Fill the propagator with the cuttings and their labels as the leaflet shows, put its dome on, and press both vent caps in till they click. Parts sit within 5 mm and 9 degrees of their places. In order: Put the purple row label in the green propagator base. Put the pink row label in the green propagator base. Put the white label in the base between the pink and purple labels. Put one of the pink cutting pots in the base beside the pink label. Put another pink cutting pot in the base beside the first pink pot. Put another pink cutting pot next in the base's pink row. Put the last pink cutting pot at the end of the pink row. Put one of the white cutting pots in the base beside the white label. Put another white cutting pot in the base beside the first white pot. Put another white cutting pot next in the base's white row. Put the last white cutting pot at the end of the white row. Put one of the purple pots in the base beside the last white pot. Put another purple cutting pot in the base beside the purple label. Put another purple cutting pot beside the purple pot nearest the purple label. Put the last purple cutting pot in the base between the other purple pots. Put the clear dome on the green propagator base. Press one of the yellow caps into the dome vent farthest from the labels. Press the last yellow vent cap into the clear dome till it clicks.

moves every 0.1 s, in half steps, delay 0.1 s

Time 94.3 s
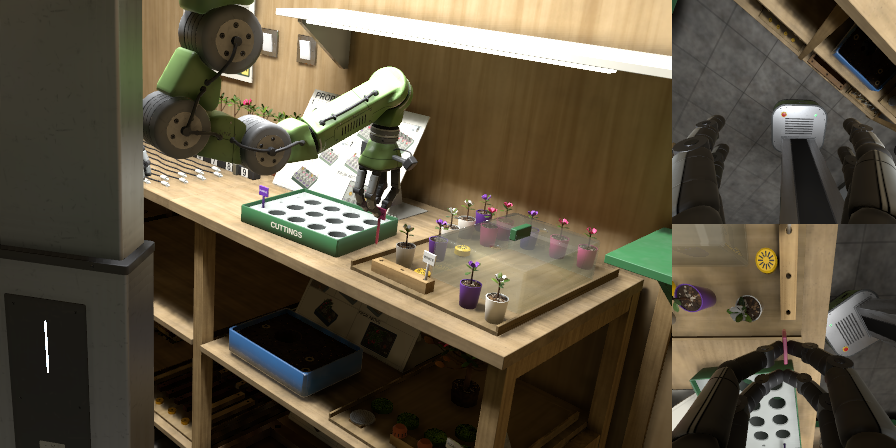C520 R526630631496600503428499430000t518495646i518509646m482504646r482494645e469591586 L383628657503600499599497484126t518574647i518426647m482426647r482574647e355593593

R453498570500498498500
R457500570
R459500568500496500500
R459498570
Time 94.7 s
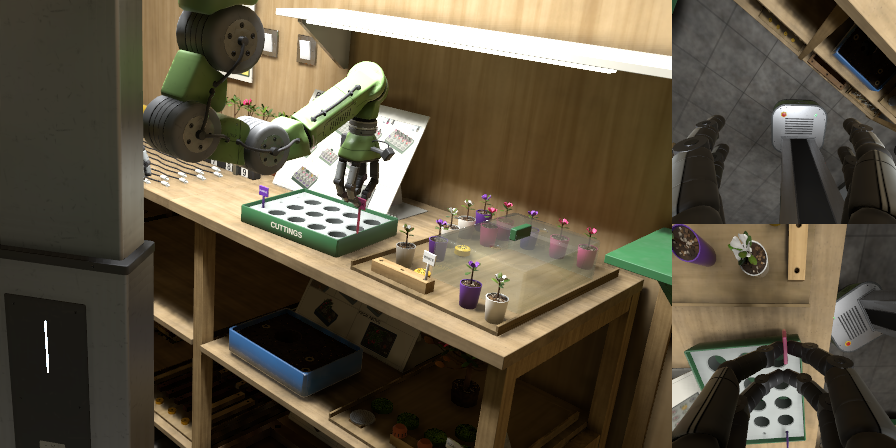C520 R517630646497600502429500430000t518495646i518509646m482504646r482494645e468592591 L383628657503600499599497484126t518574647i518426647m482426647r482574647e355593593

R461498574502498498500
R461502576502498498500e504496540
R463502576500498498500e502488542
R463500576e504488546
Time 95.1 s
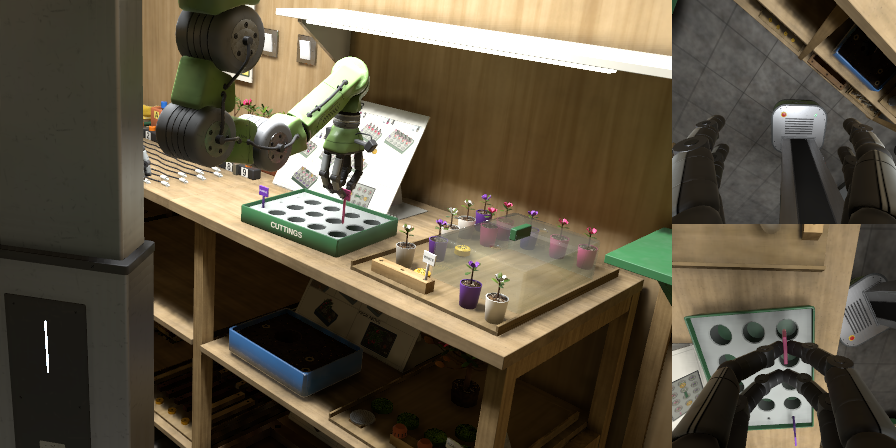C520 R509630661498600502430500428000t518495646i518509646m482504646r482494645e469592599 L383628657503600499599497485126t518574647i518426647m482426647r482574647e355593593

R465498576502498498500
R467498578
R469500578500496498500
R469500578
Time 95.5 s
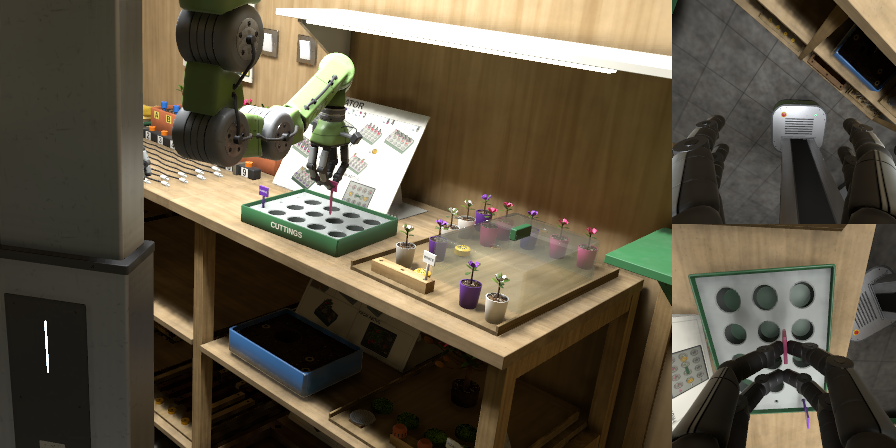C520 R502631677499600501431500427000t518495646i518509646m482504646r482494645e470590610 L383628657503600499599497485126t518574647i518426647m482426647r482574647e355593593

R469498576
R467498576502498498500
R465498578
R465496578
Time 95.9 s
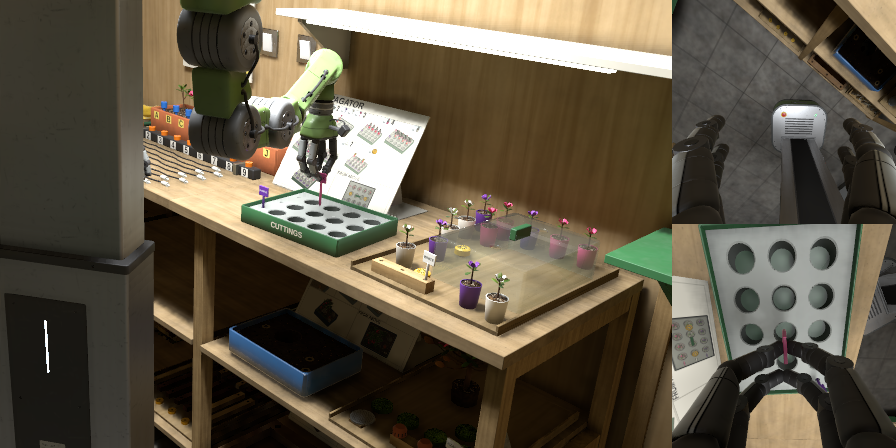C520 R495631693500600500433499426000t518495646i518509646m482504646r482494645e470587623 L383628657503600499599497484126t518574647i518426647m482426647r482574647e355593593

R467496578
R467496576
R467498578
R471504572
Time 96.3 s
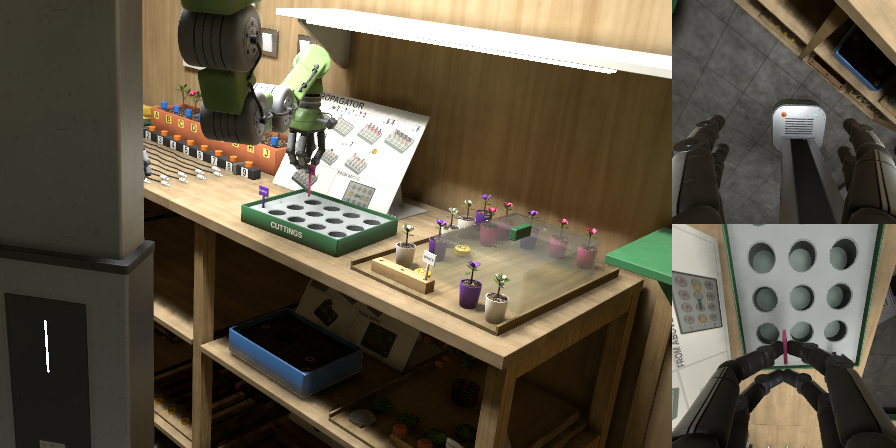C520 R488631710500600499433499426000t518495646i518509646m482504646r482494645e469582636 L383628657503600499599497484126t518574647i518426647m482426647r482574647e355593593

R479514558
R486520540
R492522522
R496518510
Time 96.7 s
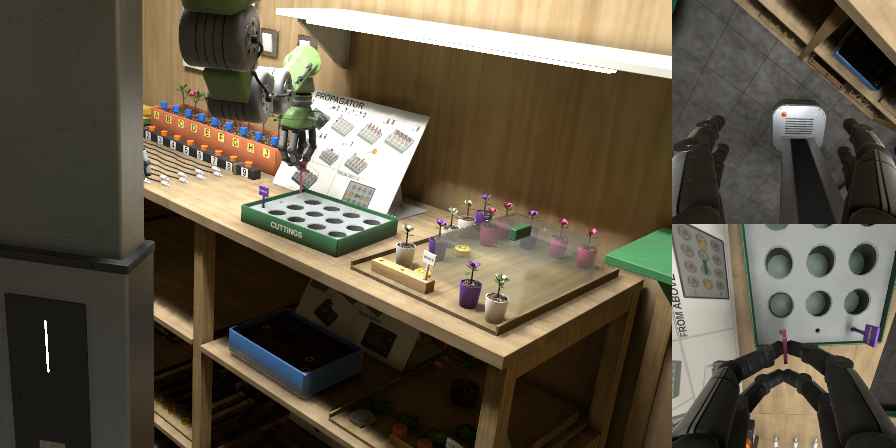C520 R483634723500600499433499426000t518495646i518509646m482504646r482494645e467575647 L383628658503600499599497484126t518574647i518426647m482426647r482574647e355593593

hold
hold
hold
hold
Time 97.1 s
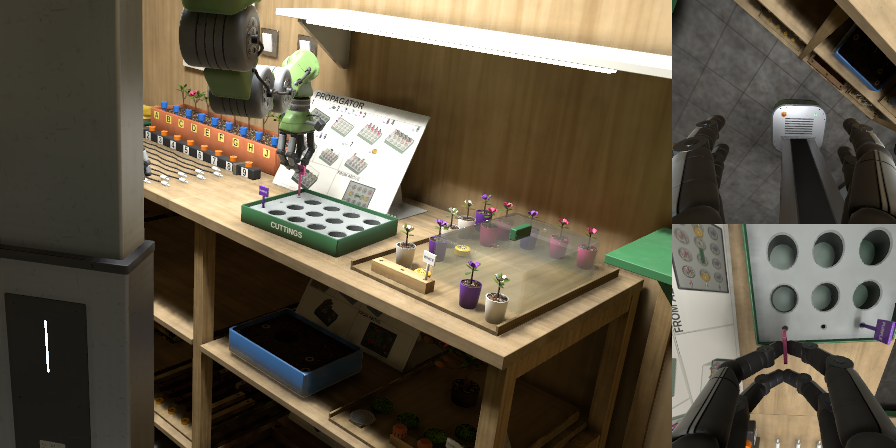C520 R482636724500600500433500426000t518495646i518509646m482504646r482494645e467575648 L383628657503600499599497485126t518574647i518426647m482426647r482574647e355593593

hold
R502500496
hold
hold
hold
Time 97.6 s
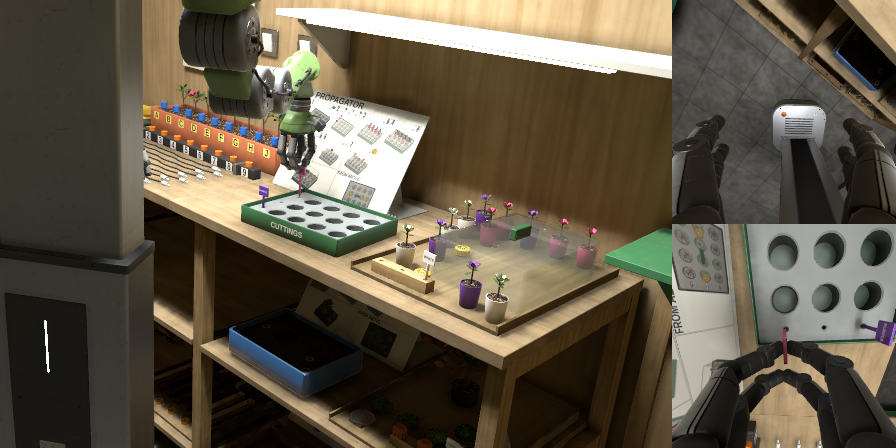C520 R483636724500600501433500426000t518495646i518509646m482504646r482494645e467575647 L383628657503600499599496485126t518574647i518426647m482426647r482574647e355593593

R500498496
R500500494
R500502494
R500504492
R500506494
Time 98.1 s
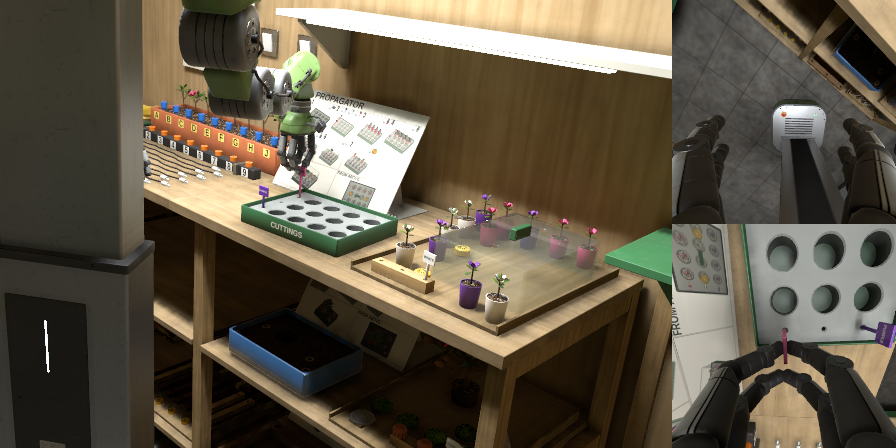C520 R483637724500600501433500426000t518495646i518509646m482504646r482494645e467576647 L383628657503600499599496485126t518574647i518426647m482426647r482574647e355593593

R500508494
R500510496
R500510496
R500510496
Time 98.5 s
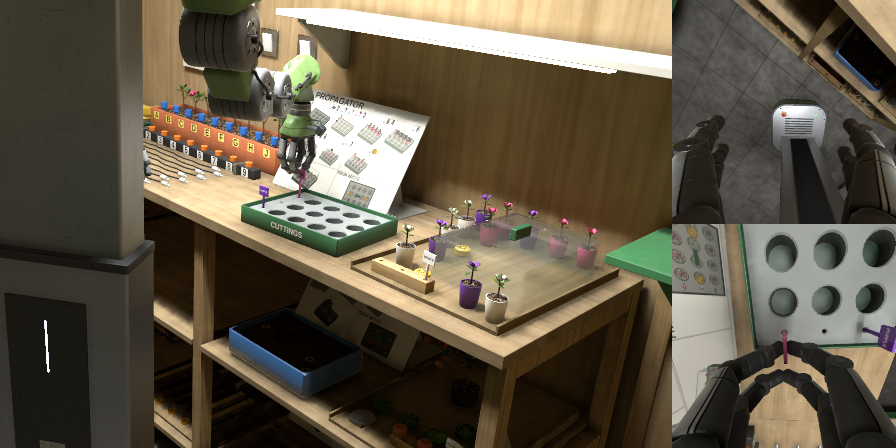C520 R483639723500600500433500426000t518495646i518509646m482504646r482494645e467577646 L383628657503600499599496485126t518574647i518426647m482426647r482574647e355593593

R500510496
R500510496
R500510498
R498510498
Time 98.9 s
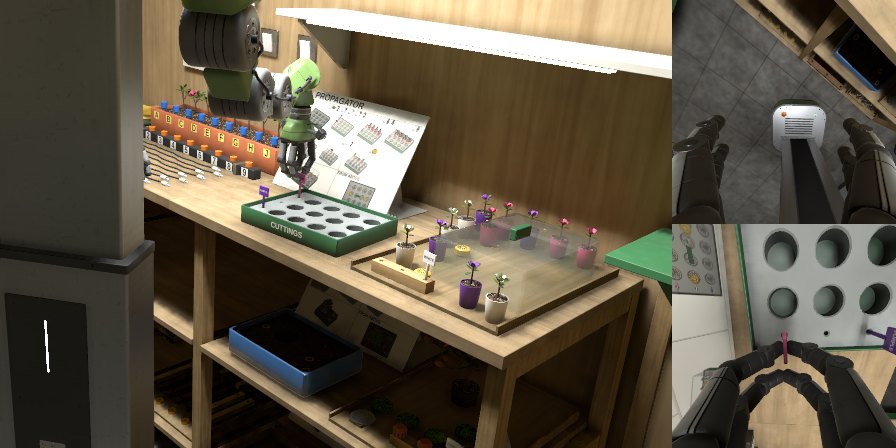C520 R483641723500600500433500426000t518495646i518509646m482504646r482494645e467578646 L383628657503600499599496485126t518574647i518426647m482426647r482574647e355593593

R498510498
R498510496
R498508496
R500506496
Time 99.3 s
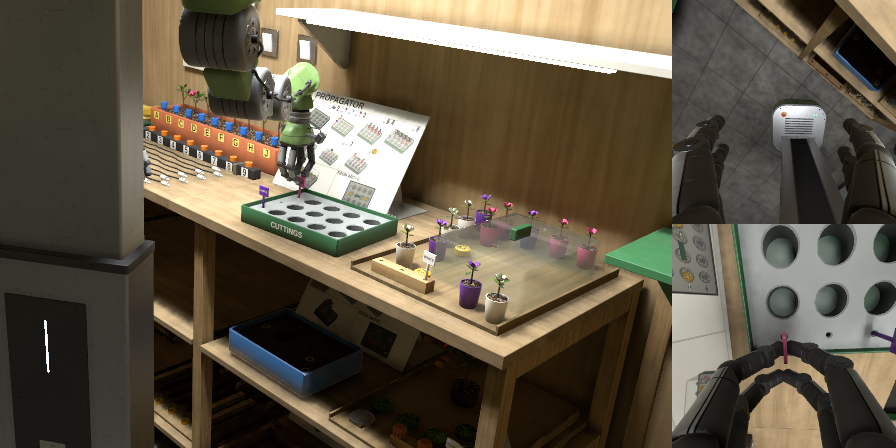C520 R483644723500600500433500426000t518495646i518509646m482504646r482494645e467579646 L383628657503600499599496485126t518574647i518426647m482426647r482574647e355593593

R500504496
R500498498
hold
R500498498
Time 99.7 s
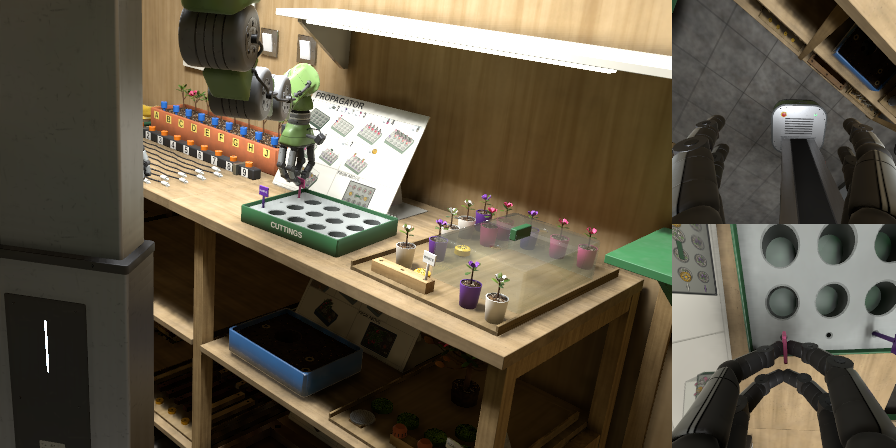C520 R483644723500600501433500426000t518495646i518509646m482504646r482494645e467579646 L383628657503600499599496485126t518574647i518426647m482426647r482574647e355593593

hold
hold
hold
Rt501514493i500478488m500480489r500520490
Rt500506497i500489496m500491496r500509496
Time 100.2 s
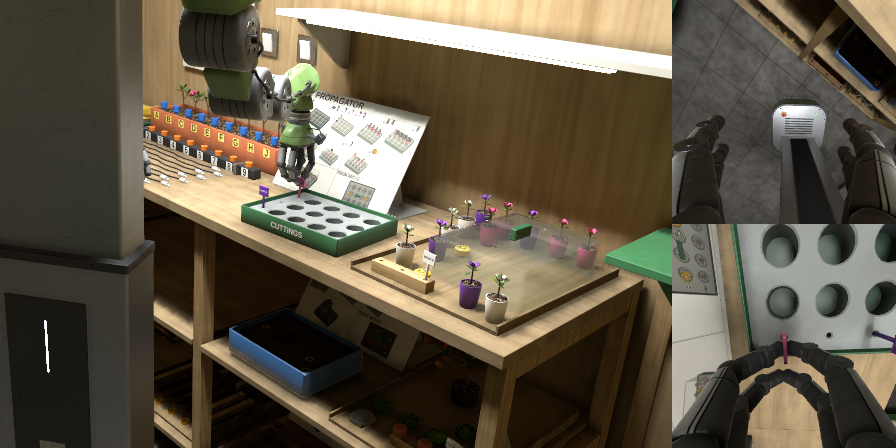C520 R483644723500600501433500426000t518495646i518509646m482504646r482494645e467579646 L383628657503600499599496485126t518574647i518426647m482426647r482574647e355593593

R500498496498500500500t500499500i500500501m500501500r500500501
Ri500501500r500499500
Rt500499500i500502500m500501500r500498500
Rt500499499i500502499m500501499r500498499
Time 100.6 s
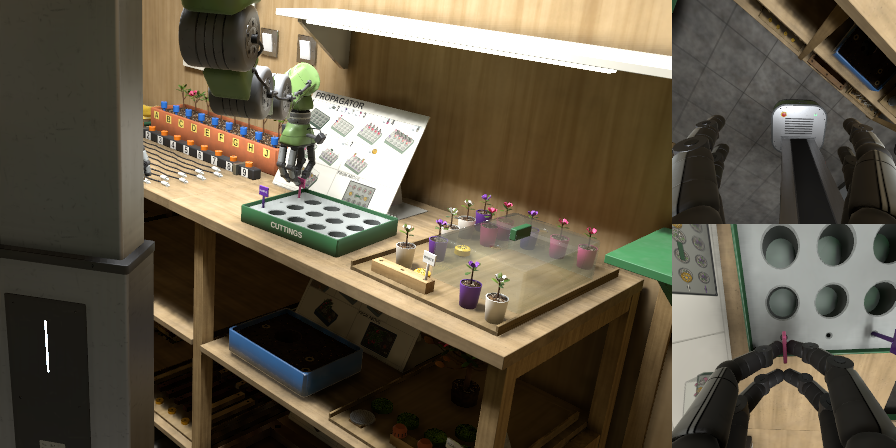C520 R483644723500600500433500426002t518493647i518510647m482506646r482492646e467578647 L383628657503600499599496485126t518574647i518426647m482426647r482574647e355593593

Rt500497499i500503499m500503499r500497499
Rt500492500i500507500m500508500r500493500
Ri500505501m500508501r500494501
Ri500502500m500506501
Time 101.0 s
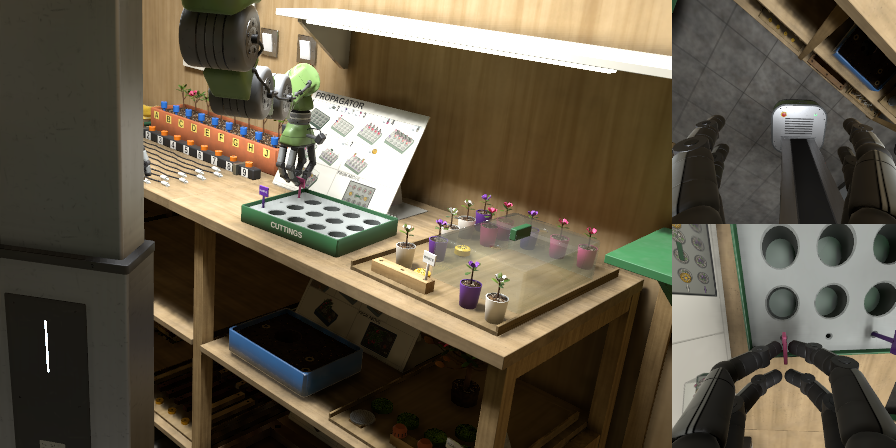C520 R483644723500600500433500426009t518489646i518514646m482509646r482489645e467578647 L383628657503600499599496485126t518574647i518426647m482426647r482574647e355593593

hold
Rm500502500
hold
hold
R498488498
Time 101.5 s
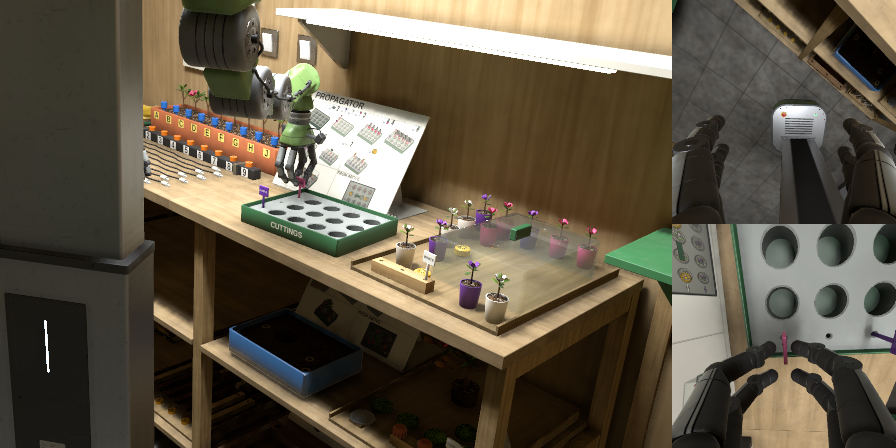C520 R483644723500600500433500426016t518484646i518516646m482516646r482485646e467578647 L383628657503600499599496485126t518574647i518426647m482426647r482574647e355593593

R498474498
R498458496
R500448492
R510450470
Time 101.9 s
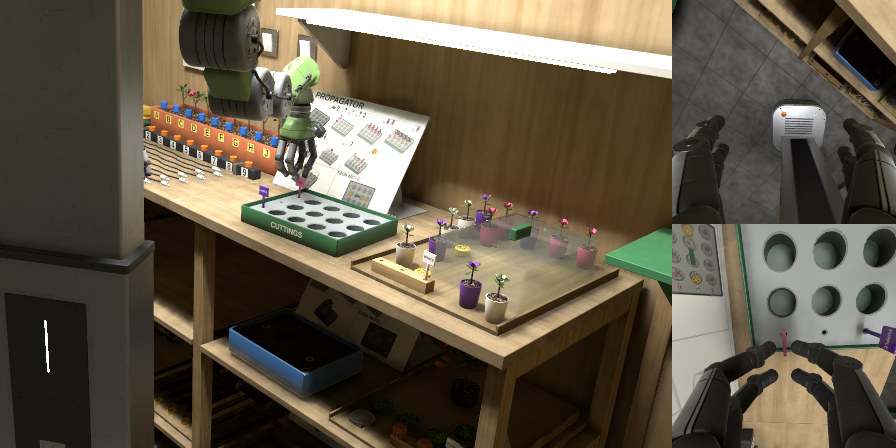C520 R483638723500600500433500426016t518484646i518516646m482516646r482485646e467577646 L383628657503600499599496485126t518574647i518426647m482426647r482574647e355593593

R521462444
R529480426
R531492420r500499500
R533500416
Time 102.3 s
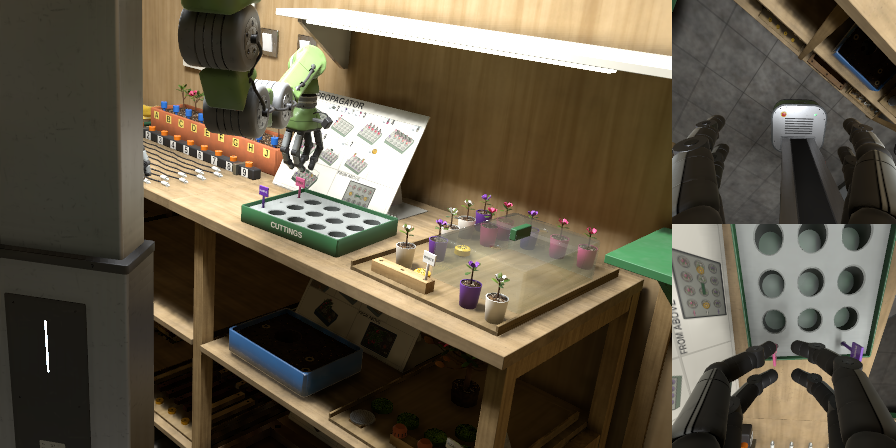C520 R487632712500600501433501426016t518484646i518516646m482516646r482485646e468581639 L383628657503600499599496485126t518574647i518426647m482426647r482574647e355593593

R535502416
R535502418498502500500
R535502418
R535500416
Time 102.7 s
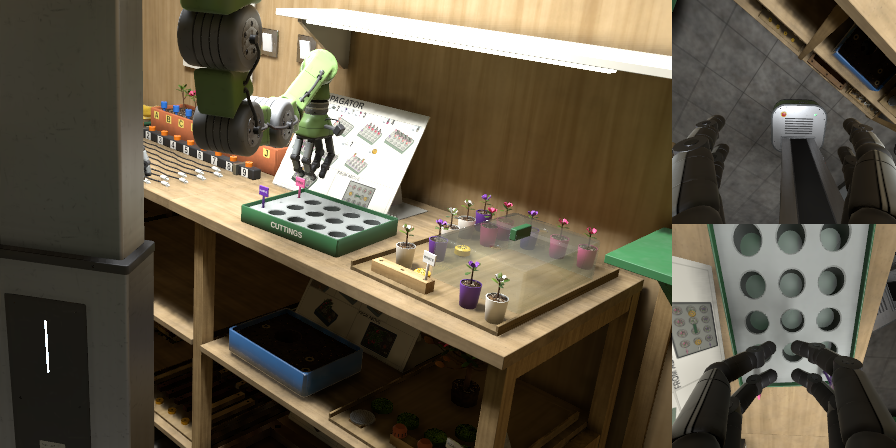C520 R494632695500600501432501426016t518484646i518516646m482516646r482484646e469588625 L383628657503600499599496485126t518574647i518426647m482426647r482574647e355593593

R535500414498502500500
R533502414
R531502416498502500500
R531502416496502502500
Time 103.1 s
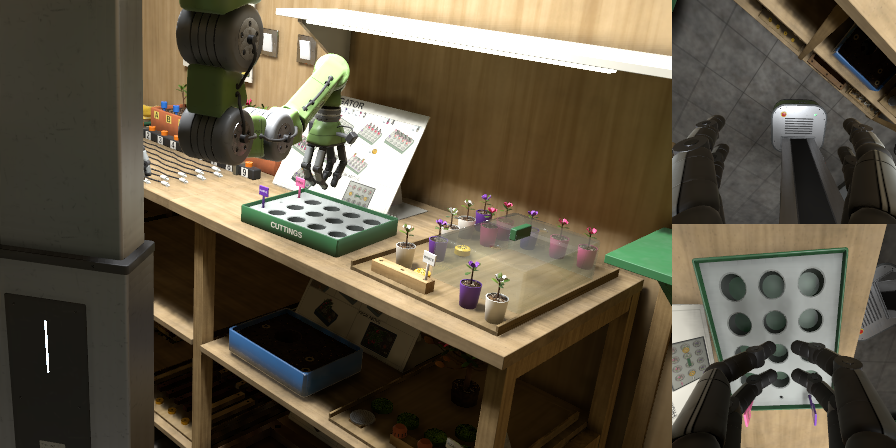C520 R501632678500600501432501427016t518484646i518516646m482516646r482484646e470591612 L383628657503600499599496485126t518574647i518426647m482426647r482574647e355593593

R533500416496504502500
R535502416
R533502418498502500500
R535502418
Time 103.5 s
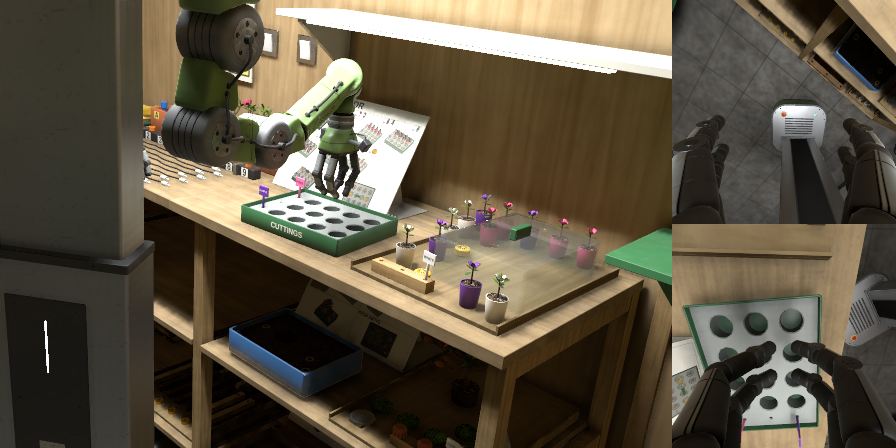C520 R508632662499600501430500428016t518484646i518516646m482516646r482484646e469592601 L383628657503600499599496485126t518574647i518426647m482426647r482574647e355593593

R537500420498502500500
R541500422
R545500424498502498500
R547500424498502498500
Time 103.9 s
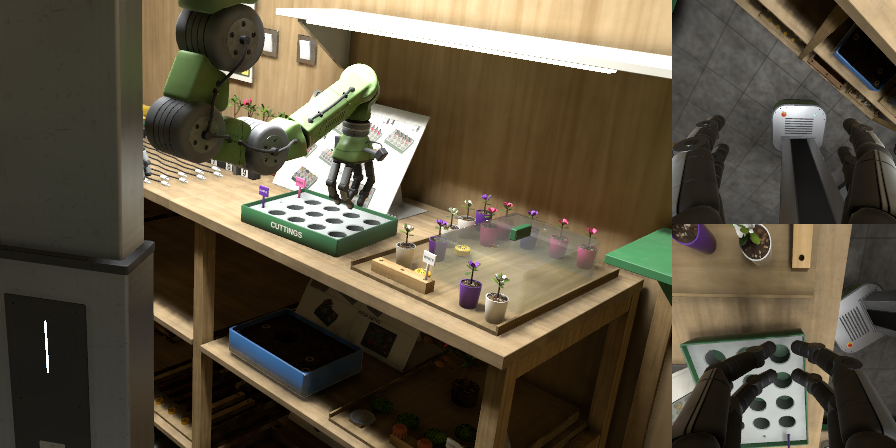C520 R516632646499600501429500429016t518484646i518516646m482516646r482484646e467592592 L383628657503600499599496485126t518574647i518426647m482426647r482574647e355593593

R547498424498504500500
R547498426
R549502426
R551504429
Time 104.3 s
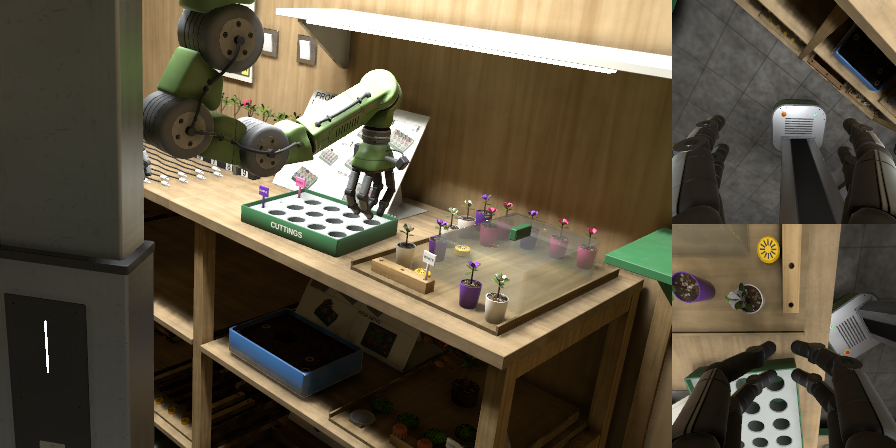C520 R526632631499600500428499431016t518484646i518516646m482516646r482484646e468592587 L383628657503600499599496485126t518574647i518426647m482426647r482574647e355593593

R553504431500502498500
R555500433
R555498433
R555498431
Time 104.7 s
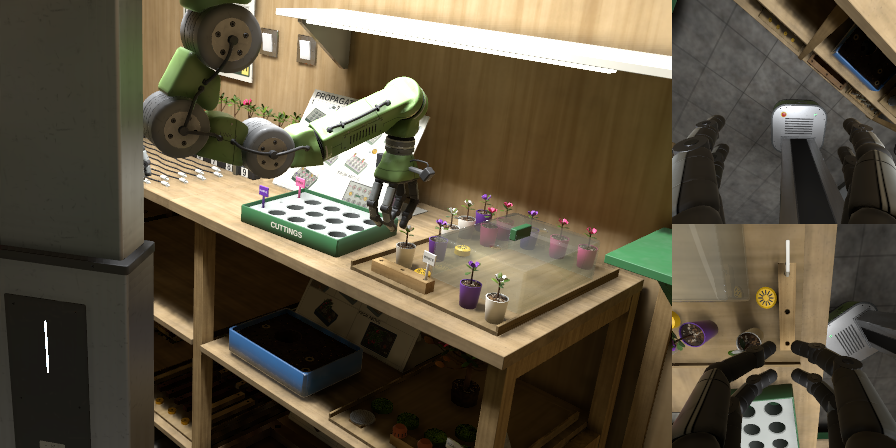C520 R538633617499600501427500431016t518484646i518516646m482516646r482484646e471591584 L383628657503600499599496485126t518574647i518426647m482426647r482574647e355593593

R551502433
R545506440
R536510452
R524514466
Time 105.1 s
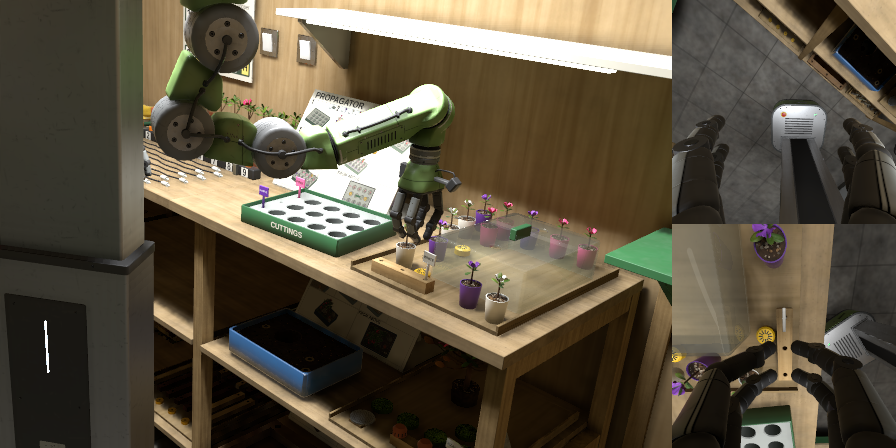C520 R548634604499600500427500431016t518484646i518516646m482516646r482484646e477590583 L383628657503600499599496485126t518574647i518426647m482426647r482574647e355593593

R514514478
R506508488
hold
hold
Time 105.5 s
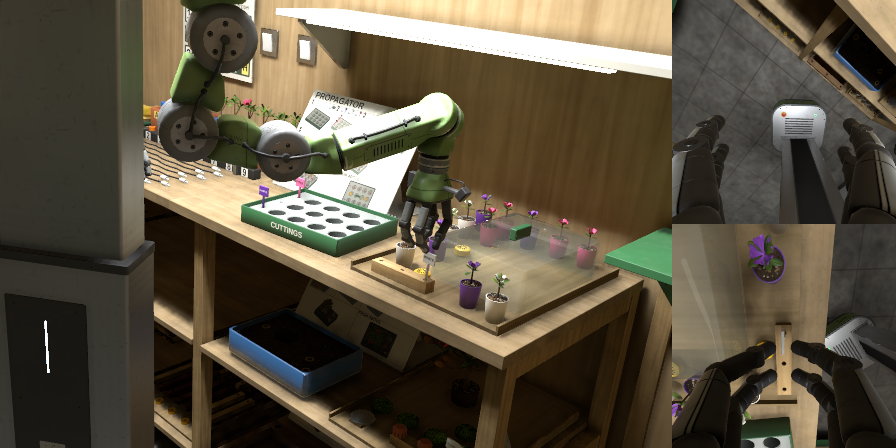C520 R552637601499600500428500431016t518484646i518516646m482516646r482484646e479591582 L383628657503600499599497485126t518574647i518426647m482426647r482574647e355593593

hold
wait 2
R496498500
hold
hold
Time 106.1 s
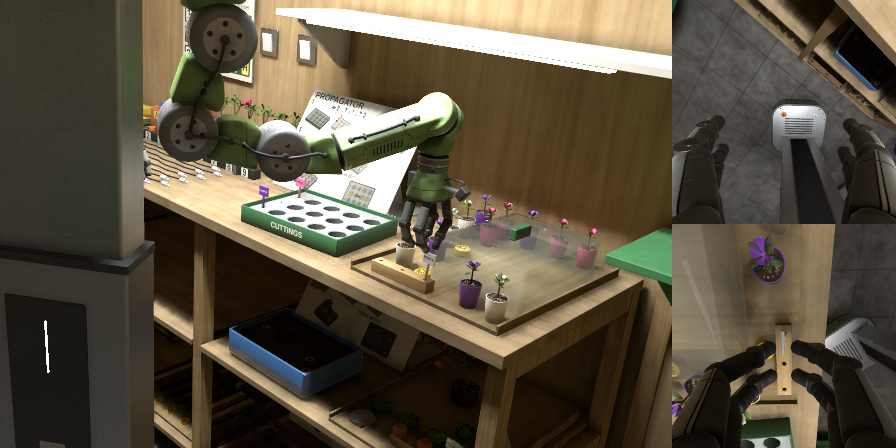C520 R551637601500600500427500431016t518484646i518516646m482516646r482484646e479591582 L383628657503600499599497485126t518574647i518426647m482426647r482574647e355593593

hold
R498502500500500502500
R500506500
R500512500502500502500
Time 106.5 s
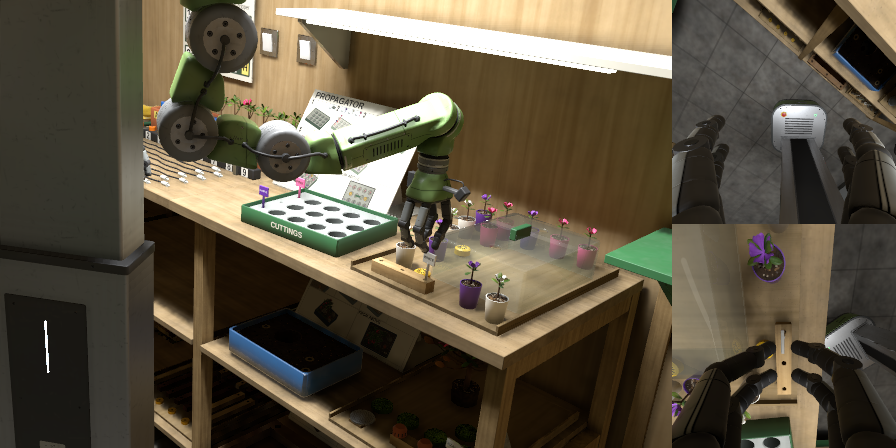C520 R551637601499600500427499431016t518484646i518516646m482516646r482484646e479591582 L383628657503600499599497485126t518574647i518426647m482426647r482574647e355593593

R498516498504500502500
R496518500506502504500
R496516500
R498512500504500502500
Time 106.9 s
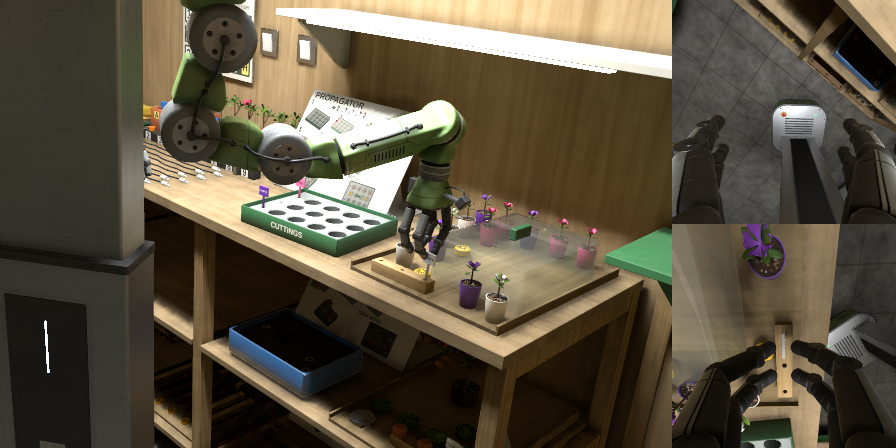C520 R551641601497600503427499432016t518484646i518516646m482516646r482484646e480593582 L383628657503600499599497485126t518574647i518426647m482426647r482574647e355593593

R500508500
R500502500502500502500
hold
R498498498500500500500
